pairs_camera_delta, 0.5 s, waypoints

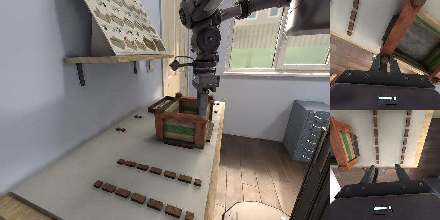R 239 -180 843, 3 94 34, 29 -34 90, 60. L 119 1 498, 3 94 34, -1 -34 94, 26. Camera 323, -3 -94 -34

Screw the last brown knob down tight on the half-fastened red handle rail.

R: position x=+0 y=+0 z=+1 rotation rx=-0.1 ry=+0.0 rz=+0.0 | L: position x=+3 y=+3 z=-1 rotation rx=+0.2 ry=-0.1 rz=+0.2 grip=-26
